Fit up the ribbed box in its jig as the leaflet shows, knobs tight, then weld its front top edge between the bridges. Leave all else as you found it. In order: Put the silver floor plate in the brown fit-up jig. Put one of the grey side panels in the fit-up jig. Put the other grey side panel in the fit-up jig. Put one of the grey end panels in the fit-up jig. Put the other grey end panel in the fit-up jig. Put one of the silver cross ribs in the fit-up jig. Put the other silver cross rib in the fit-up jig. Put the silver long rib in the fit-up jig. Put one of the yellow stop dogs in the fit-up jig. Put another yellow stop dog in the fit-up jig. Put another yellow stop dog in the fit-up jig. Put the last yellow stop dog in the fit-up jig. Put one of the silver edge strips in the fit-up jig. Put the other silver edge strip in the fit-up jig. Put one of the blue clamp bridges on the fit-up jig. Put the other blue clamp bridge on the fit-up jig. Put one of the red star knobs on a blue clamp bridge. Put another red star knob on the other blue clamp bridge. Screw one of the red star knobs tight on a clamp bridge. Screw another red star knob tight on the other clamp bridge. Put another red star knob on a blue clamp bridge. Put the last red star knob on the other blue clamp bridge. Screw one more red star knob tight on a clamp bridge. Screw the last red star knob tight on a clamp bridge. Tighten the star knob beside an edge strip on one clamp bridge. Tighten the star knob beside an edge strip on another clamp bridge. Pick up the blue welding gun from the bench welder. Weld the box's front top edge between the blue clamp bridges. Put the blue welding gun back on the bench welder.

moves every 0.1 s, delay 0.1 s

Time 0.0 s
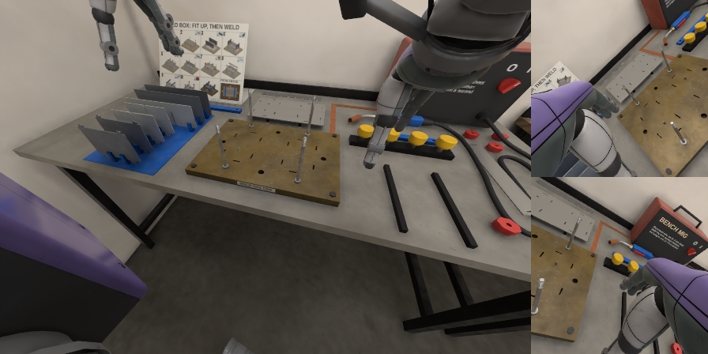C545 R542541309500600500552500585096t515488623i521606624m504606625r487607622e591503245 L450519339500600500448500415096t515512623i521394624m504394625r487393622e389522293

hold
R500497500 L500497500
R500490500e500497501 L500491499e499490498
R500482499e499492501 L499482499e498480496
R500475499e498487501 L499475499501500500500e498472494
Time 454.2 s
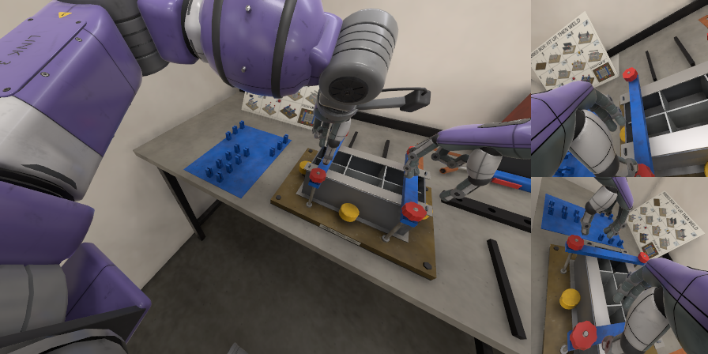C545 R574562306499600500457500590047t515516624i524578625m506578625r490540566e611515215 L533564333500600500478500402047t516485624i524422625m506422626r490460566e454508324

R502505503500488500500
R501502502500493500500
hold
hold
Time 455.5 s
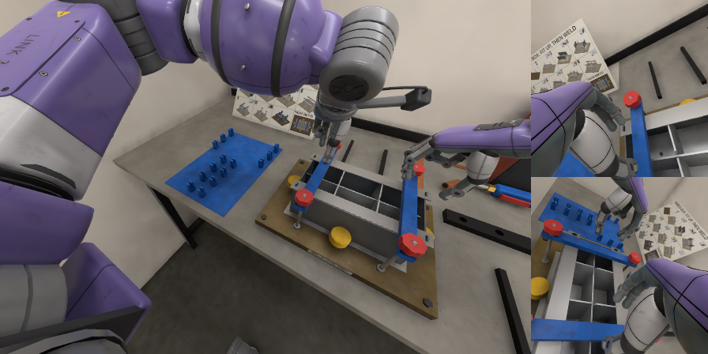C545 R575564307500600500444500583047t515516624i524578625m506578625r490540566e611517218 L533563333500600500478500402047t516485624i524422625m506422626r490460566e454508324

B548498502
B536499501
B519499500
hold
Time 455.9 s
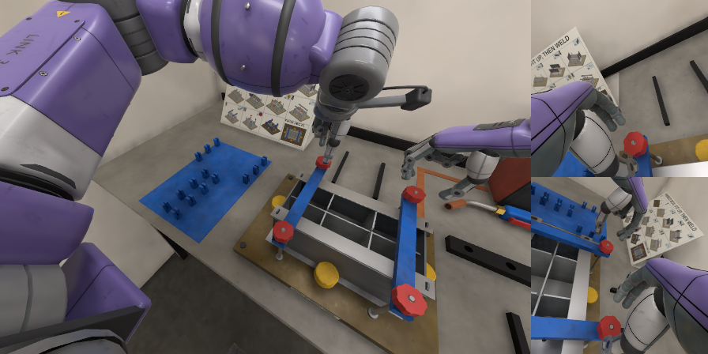C546 R574564307499600500444500583047t515516624i524578625m506578625r490540566e610517217 L533564333500600499478499402047t516485624i524422625m506422626r490460566e453508323

hold
hold
hold
hold
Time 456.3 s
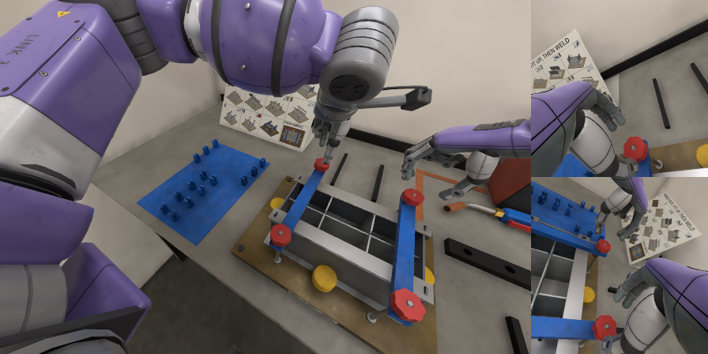C545 R575563307500600500444500583047t515516624i524578625m506578625r490540566e611517218 L533563333500600500478500402047t516485624i524422625m506422626r490460566e454508324

hold
hold
R500512500 L500513500500499500500
R501524500 L500525500500498500500
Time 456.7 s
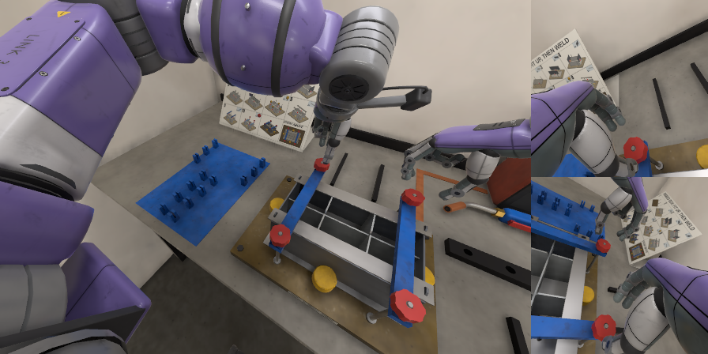C545 R575564307500600500444500583047t515516624i524578625m506578625r490540566e611517218 L533563333500600500478500402047t516485624i524422625m506422626r490460566e454508324

R501527500500499500500 L500527499
R501519500 L500519499
R500510499 L500510499
hold
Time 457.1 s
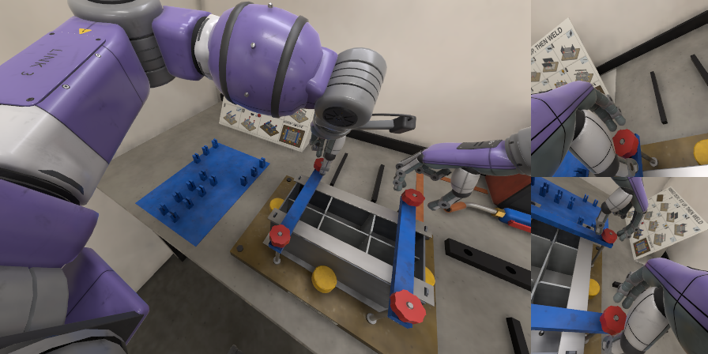C545 R575573307500600500443500582047t515516624i524578625m506578625r490540566e611521218 L533572333500600500480500402047t516485624i524422625m506422626r490460566e455513325

L500501500
hold
hold
hold
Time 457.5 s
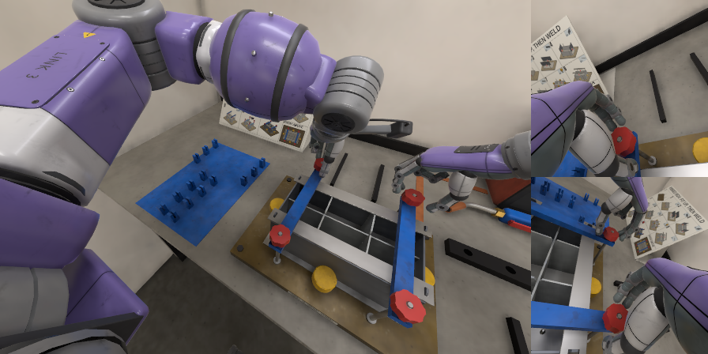C545 R575573307500600500443500582047t515516624i524578625m506578625r490540566e612522218 L533574333500600500480500402047t516485624i524422625m506422626r490460566e455513325

L500499500
R499499500 L499499500
hold
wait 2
R500500500500501500500t500505500i500496500m500495500 Lt499495500i500505500m500505500
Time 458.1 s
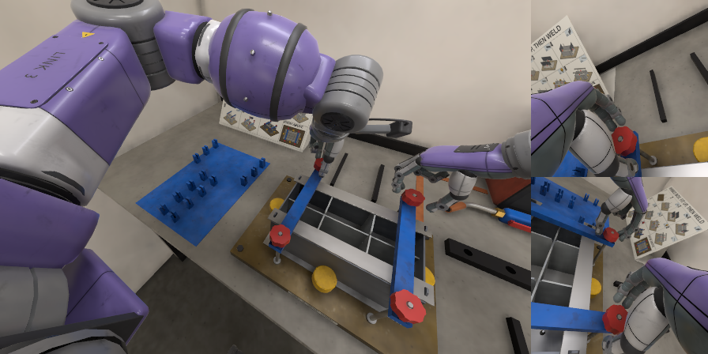C545 R575573307500600500443500582047t515516624i524578625m506578625r490540566e612522218 L533573333500600500480500402047t516485624i524422625m506422626r490460566e455513325

R500500500500502500500 L500500500501501500500
Ri500495500m500495500 Lm500505500
R500500500500502500500t500503500i500496500m500495500 L500500500500502500500t500496500i500504500m500506500
Rt500503500i500496500m500495500 Li500504500m500505500
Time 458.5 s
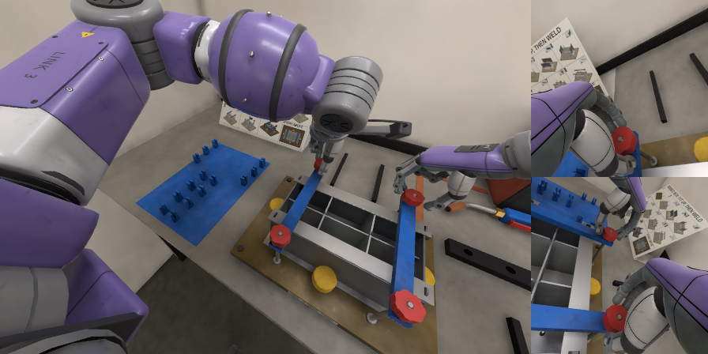C545 R575573307500600500445500584037t515520624i524573625m506572625r490540566e612521218 L533573333500600501479500402038t515480624i524427625m506427626r490460566e455513325

R500500500500503500500i500496500m500495500 L500500500500504500500t500496500i500504500m500506500
R500500500500512500500t500503500i500496500m500500499 L500500500500512500500t500496500i500499500m500500499e488500500
R500500499500521500500t500503500i500496500m500501499 L500500499500521500500t500496500i500499500
R500500499500525500500t500503500i500501500e499485494 L500500499500525500500t499500500i500501500m500502499
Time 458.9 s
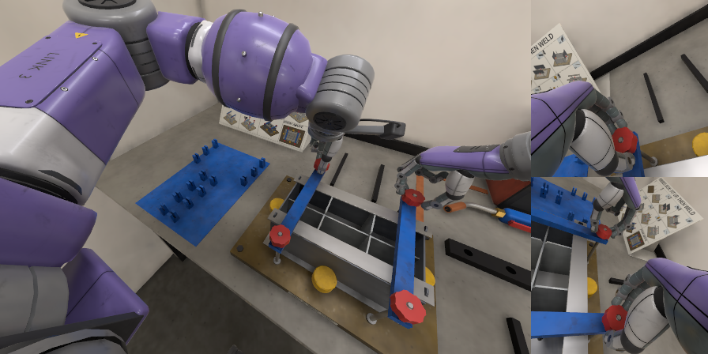C545 R574573307500600500455500589031t515523624i524569625m506570625r490540566e612520217 L533573333500600500467500406032t515476624i524429625m506430626r490460566e452513325

R501501500500526499500t500503500 L500500500500526500500t500488497i499508499m500510498r500499499
R501500500500527499500t500504500m500499500 L500500501500527500500t502474491i498515496m499517494r500500497e477503498
R500500500500527500500t501505499i499494499m500497499 L500500500500526499500t503470489i498517495m499517494
R499500500500527500500t503519495i498487497m500491497r500500498 L500500499500526499500t502467487i498518494m500517493r500500497
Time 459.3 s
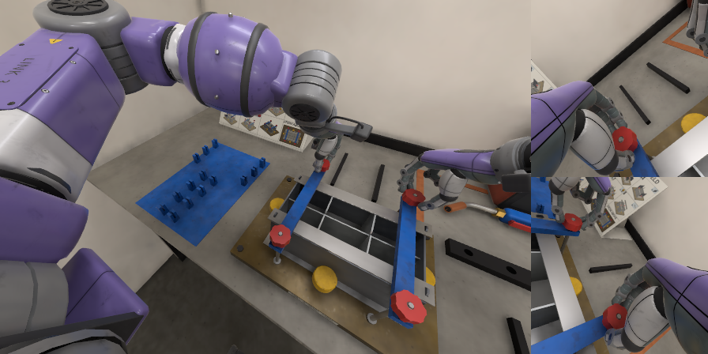C545 R575573307501600500491500600031t514525624i524571625m506571625r490540566e611515216 L533573333499600501435500424027t517474624i523431625m506433625r490460564e443515325

R499500500500527500500t505532488i498480494m499484494r500500497 L501500499500527500500t501466486i499519494r500500497
R499500500500527500500t507535486i497480494m499484494 L501500499499528500500
R500500500500527500500t508536485i497480494m499484494r500500497 L501500499499527500500r500500497e489501498
R500500500500527500500r500500497 L501500499500527500500
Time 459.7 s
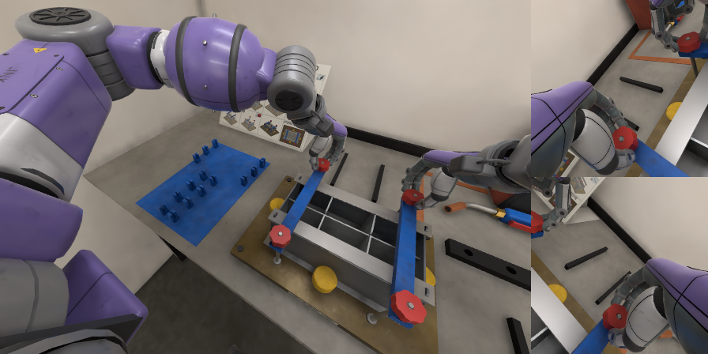C545 R574573307500600500528500596026t511527624i524568625m506569624r490540563e609513220 L533573333500600501411500454026t517474624i524431625m506433625r490460560e437517324

R500500500500527500500t509535485i497480493e491493520 L501500498500527500500t500467486r500499497
R500500500500527500500t510535485r500501497 L501500498500527500500
R500500500500527500500 L501500498499527500500
R500500500500526500500e488494522 L501500498499527500500i497518494r500499499
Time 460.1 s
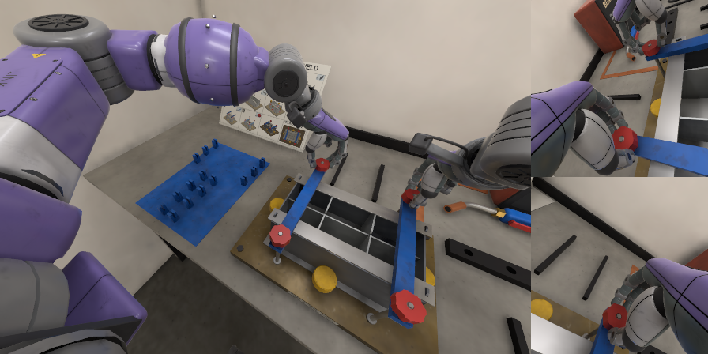C545 R574573307500600500562500578026t512527624i524568625m506569624r490541559e606511228 L533573333500600501401500489026t517473624i524431625m506433625r490459557e435519324

R500500500500527500500i497479493r500501497 L501500498499527500500
R500500500500527500500 L500500498500527500500
R501500500500527500500 L500500498500527501500r499499499
R501500500500526500500e485497521 L500500498500527501500
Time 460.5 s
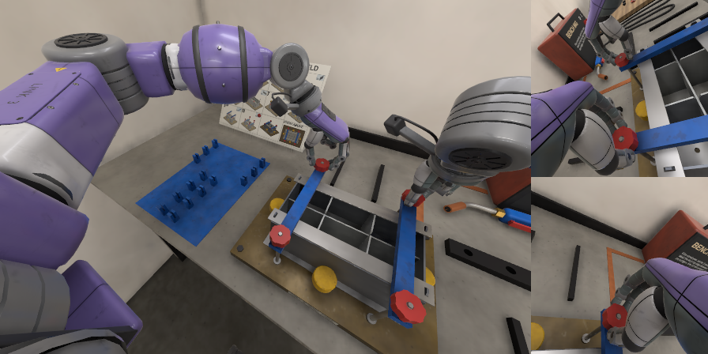C545 R574573307500600500587500550026t513527624i524568625m506568624r490542556e601509237 L533573333501600501404501527026t517473624i523431625m506433625r490458557e438524325

R500500500500526499500 L500500498500527501500
R500500500499527499500 L500500498499528501500e522504503
R501500500499527500500 L500500498499527501500t498467486
R501501500500527500500t510536484r500501500e483494517 L500501498500528501500
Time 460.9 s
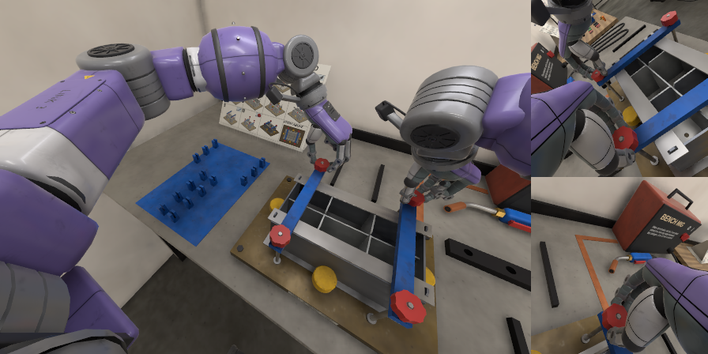C545 R574574307501600500599499514026t513527624i524568625m506568624r490542556e595509245 L533574333501600501420500560026t517473624i523431625m506433625r489457556e445527327

R501501500500526500500e480486515 L500500498500528501500
R501500500500527500500e480488515 L499500498500528501500
R501500500500526500500e482491513 L499501498500526501500
R501500500500516500500 L499500498500517501500
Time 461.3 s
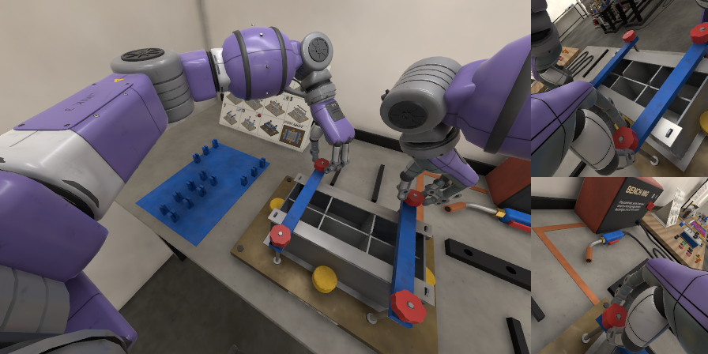C545 R574573307500600500597500477026t513527624i524568625m506568624r490543556e588505252 L534574333502600501448500585026t517474624i523431625m506433625r489457556e455528327

hold
R501500499500501500500
Lt496466486m500515494
hold
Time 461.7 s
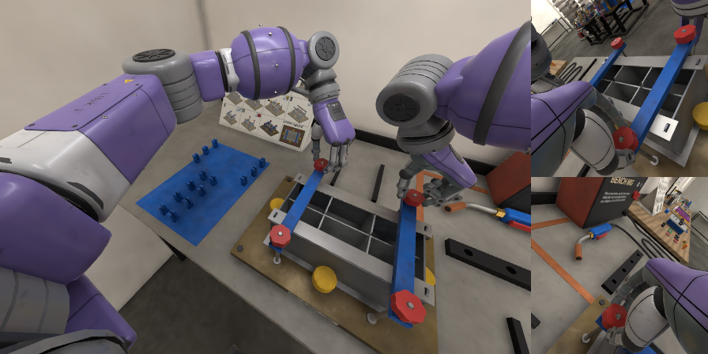C545 R574573307500600500595500468026t513527624i524568625m506568624r490543556e585504254 L534573333502600501456500590026t517474624i523431625m506434625r489457556e459528327

Rt508528490i498484495m500489496 Lt497474491i499514496m500512496
Rt503510498i499494499m500496499 Lt499491498i500505499m500504499
R501500500500496500500t500499500i500501500m500501500 L499501499500497501500t501500500i500499500m500499500
R501501500500479500500t500499500 L499501499500480502500t500501500
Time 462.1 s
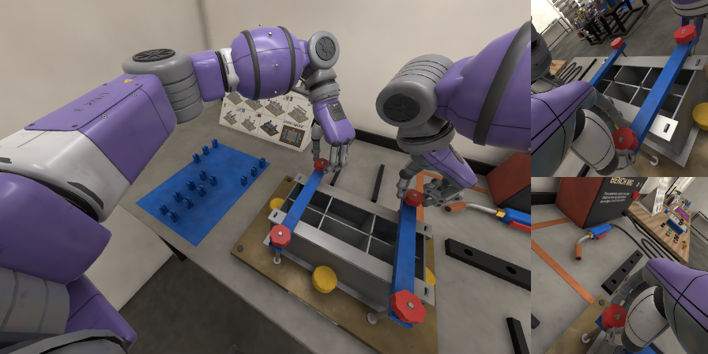C545 R574573307500600500595500468028t514525624i524568625m506568625r490543556e585504254 L534573333502600501456500590028t517475624i523431625m506433625r489457556e459528327

R501501499500460500500t500499500i500502500m500502500e517491478 L498501499500461502500t500501500i500498500m500498500e462494499
R500500499500451500500t500499500i500503500m500503500 L497500499501452501500t500501500i500497500m500498500
R500500499500450500500t500495499i500506500m500506500r500499501 L498500499501450500500t501505500i500494500m500494500r500501502
R500500499500450501500t500494500m500506501r500499505e527499463 L499500499500449500500t499505500m500494500r500501505e463485493
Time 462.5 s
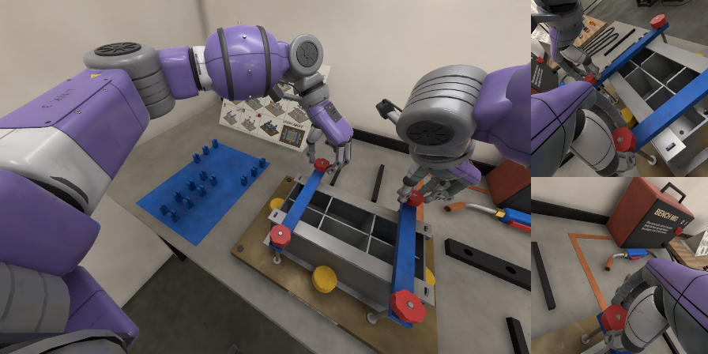C545 R575574307501600500598499522034t514522624i524571625m506571625r490543556e591502246 L533574333499600502416498555034t517477624i523428625m506429626r489457556e448526327

R500500499500452501500t501495500i500502500m500504501r500499505 L499500499500452499500i500498500m500495499
R500500500500453501500t501499501m500500501r500499505 L499499499500454499500m500498500r501501506
R501501499500454500500t501501500r500499505e522509462 L500500499500455499500t499500500i501501500m500501500r501501505
R501500500500454500500r500499504 L501499499500455500500r501501505
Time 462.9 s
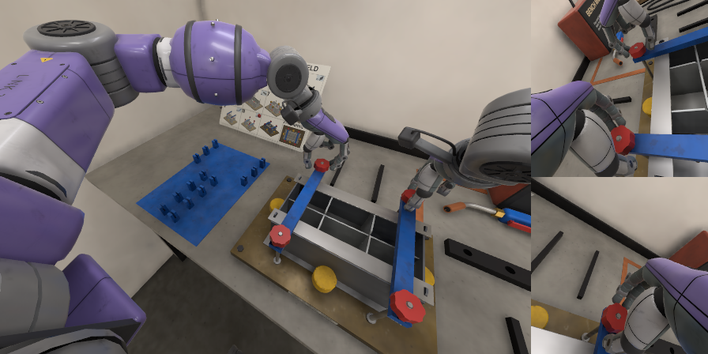C545 R575574307500600499562500578042t515518624i524575625m506575626r490541562e602503232 L533574333498600501400498490043t516482624i523424625m506424625r490459562e436520325

R501500500500453501500r500499503 L501500499500454500500m500501500e510494501
R500500500500453501500e513512473 L501499499501453499500
R501500500501457501500 L501500500501456499500
R501498501501460501500 L501498500501460500500
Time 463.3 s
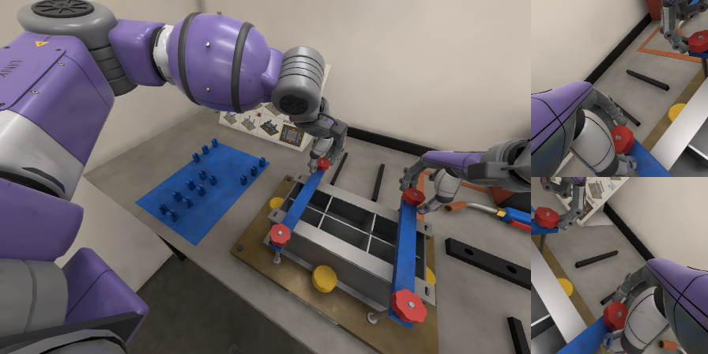C545 R575574307501600499502501600040t515519624i524575625m506575626r490540565e608507219 L533573332499600500426499432041t516482624i524425625m506425625r490460566e439516325

R501500501501473501500 L500501500500473501500
R500500501501488501500
R499500501 L499500500500497500500
hold
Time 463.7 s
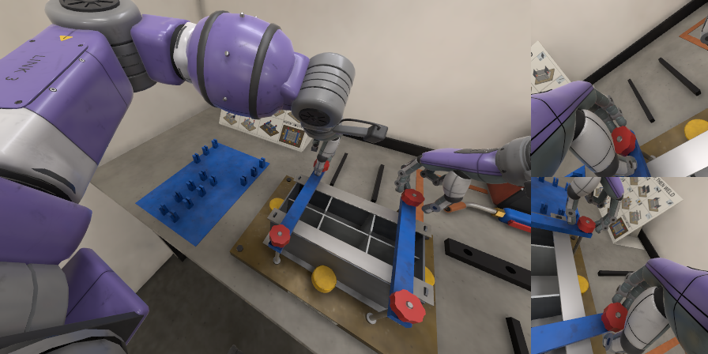C545 R575574307500600500470500596040t515519624i524575625m506575626r490540566e610511216 L533574332499600500451500413041t516482624i524425625m506425625r490460566e447514325

hold
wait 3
R500501499
hold
hold
